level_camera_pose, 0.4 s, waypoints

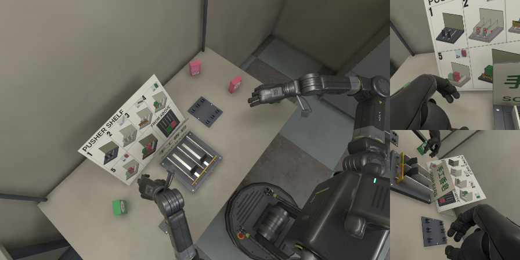R 263 804 447, -36 90 24, -92 -30 -25, 13, tips 15 33 124, 24 61 125, 6 61 125, -10 41 66, -22 39 59. L -166 890 130, 6 94 33, 98 0 -18, 51, tips 15 -14 124, 24 -80 125, 7 -79 125, -10 -40 64, -22 -40 58. Base. Camera 995, 0 93 37, 100 0 0
R566701362464590524408470475013t500500500i500500500m500500500r500500500l500500500 L459723282506594533598500482051t500500500i500500500m500500500r500500500l500500500 B500500500

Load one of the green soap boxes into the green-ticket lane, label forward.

L424715257492594533597500523051t500499500r500500501l501501502
